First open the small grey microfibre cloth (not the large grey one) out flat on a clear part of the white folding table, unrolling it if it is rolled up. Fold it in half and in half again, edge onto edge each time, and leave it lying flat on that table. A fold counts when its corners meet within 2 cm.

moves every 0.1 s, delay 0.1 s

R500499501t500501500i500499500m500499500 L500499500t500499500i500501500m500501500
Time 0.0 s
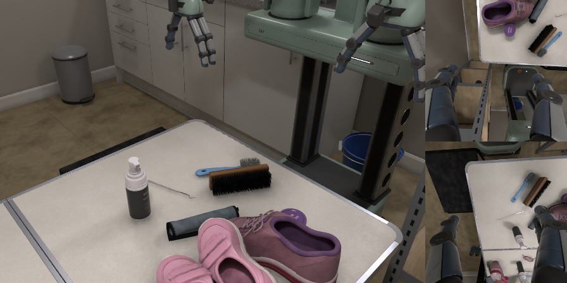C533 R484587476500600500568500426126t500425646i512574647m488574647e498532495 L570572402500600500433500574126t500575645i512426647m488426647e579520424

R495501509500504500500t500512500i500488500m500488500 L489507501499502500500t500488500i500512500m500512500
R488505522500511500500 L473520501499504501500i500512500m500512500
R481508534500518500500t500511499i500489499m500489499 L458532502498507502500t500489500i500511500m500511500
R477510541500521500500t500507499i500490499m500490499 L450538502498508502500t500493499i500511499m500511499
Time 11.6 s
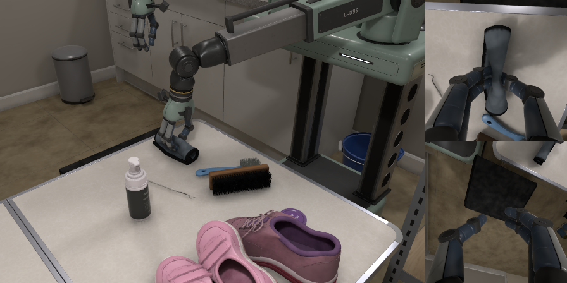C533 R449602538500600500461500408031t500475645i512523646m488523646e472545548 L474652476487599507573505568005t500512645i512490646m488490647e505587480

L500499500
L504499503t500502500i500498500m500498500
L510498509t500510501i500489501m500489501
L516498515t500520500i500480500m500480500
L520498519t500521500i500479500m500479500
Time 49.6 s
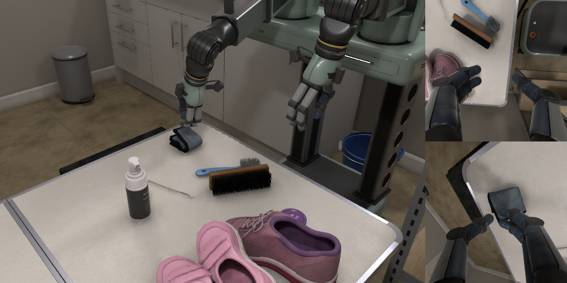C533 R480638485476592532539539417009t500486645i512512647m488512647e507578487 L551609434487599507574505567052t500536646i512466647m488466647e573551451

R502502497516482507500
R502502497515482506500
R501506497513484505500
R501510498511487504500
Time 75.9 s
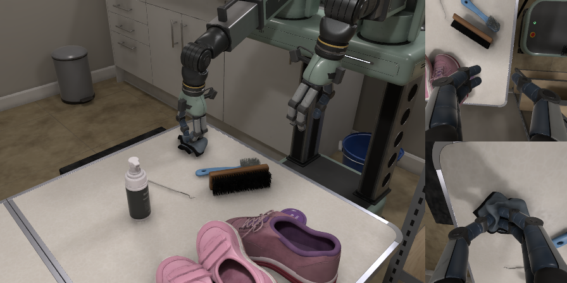C533 R483652485490599509569513429006t500488646i512511646m488510646e502586499 L551609434487599507574505567052t500536646i512466647m488466647e573551451

R497470503492500492500
R496471505490500490500
R494473507488500488500
R491476509485500485500
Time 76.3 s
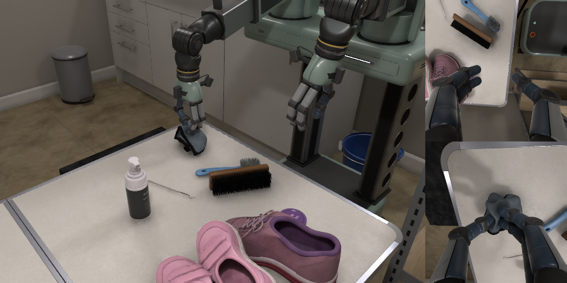C533 R482643485499600501570502429006t500488646i512511646m488510646e498578504 L551609434487599507574505567052t500536646i512466647m488466647e573551451

R489479511483500484500
R488484512482500483500
R488490512482500482500
R488496512482500482500
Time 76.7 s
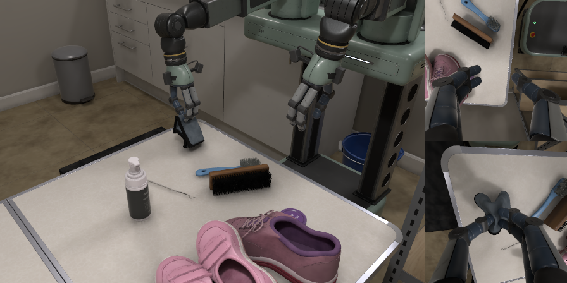C533 R480636488515598484568478430006t500488646i512511646m488510646e488574515 L551609434487599507574505567052t500536646i512466647m488466647e573551451

R489500512482500482500
R489502512482500482500
R489502512482500483500
R492502508487500487500
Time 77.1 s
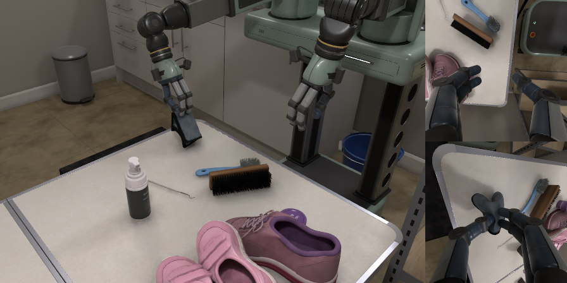C533 R477636491534588466561452437006t500488646i512511646m488510646e476578527 L551609434487599507574505567052t500536646i512466647m488466647e573551451

R495501505
hold
hold
hold
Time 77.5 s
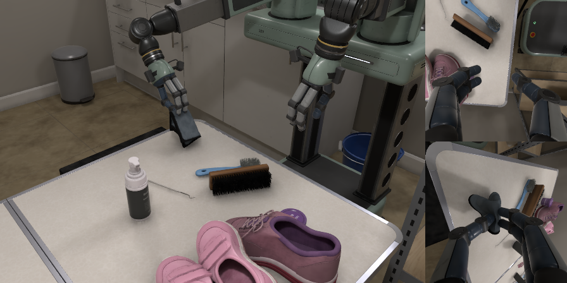C533 R475636493543579456555439444006t500488646i512511646m488510646e469583532 L551609434487599507574505567052t500536646i512466647m488466647e573551451

hold
hold
hold
hold
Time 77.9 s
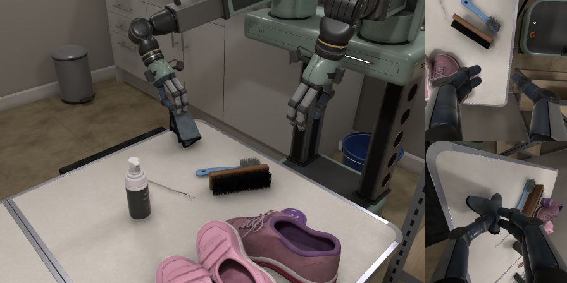C533 R475636493543579456555438444006t500488646i512511646m488510646e469583533 L551609434487599507574505567052t500536646i512466647m488466647e573551451

R502502499495500496500
R503505497491500492500
R504508496489500489500
R504508495489500489500
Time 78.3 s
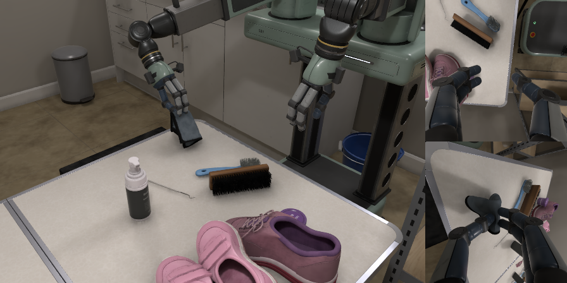C533 R475637493547574452552433447006t500488646i512511646m488510646e468585534 L551609434487599507574505567052t500536646i512466647m488466647e573551451

R504508495
R504508496497500497500
R505508496500500500500
R505508495502500502500
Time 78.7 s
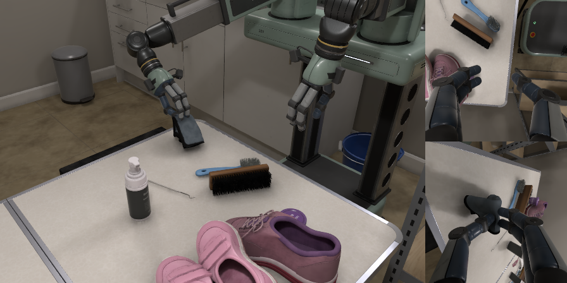C533 R477640491552567447547425453006t500488646i512511646m488510646e466592535 L551609434487599507574505567052t500536646i512466647m488466647e573551451

R505507495503500503500
R504507495504500504500
hold
R502503498
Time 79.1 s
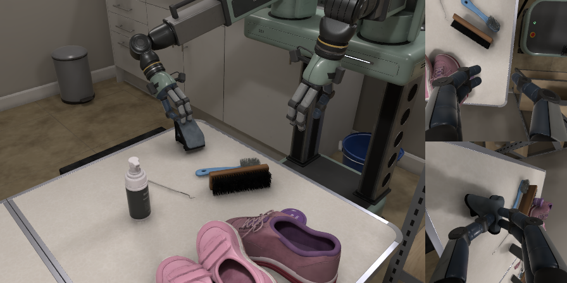C533 R478642490550570449549428450006t500488646i512511646m488510646e468593533 L551609434487599507574505567052t500536646i512466647m488466647e573551451

hold
hold
R500499500
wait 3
R500498500
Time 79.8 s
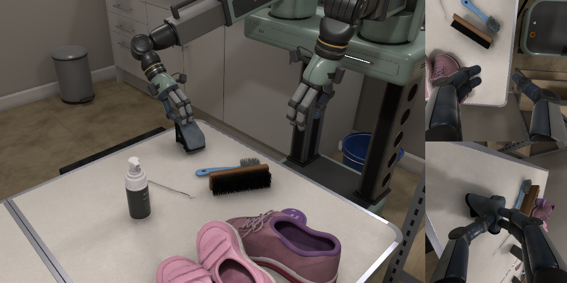C533 R478643489550571450550429450006t500488646i512511646m488510646e469593532 L551609434487599507574505567052t500536646i512466647m488466647e573551451

hold
hold
hold
R496491504501500501500
R492484508502500502500
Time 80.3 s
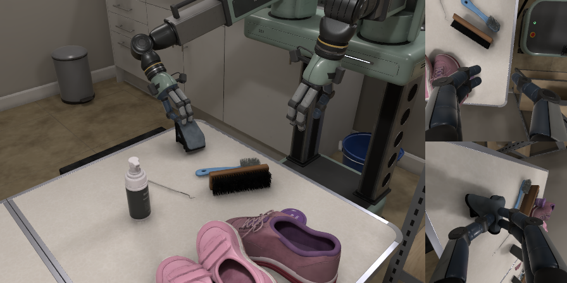C533 R478642489550571450550429450006t500488646i512511646m488510646e469592532 L551609434487599507574505567052t500536646i512466647m488466647e573551451

R488479513504500504500
R486478516505500505500
R483482519506500505500
R480486522505500505500
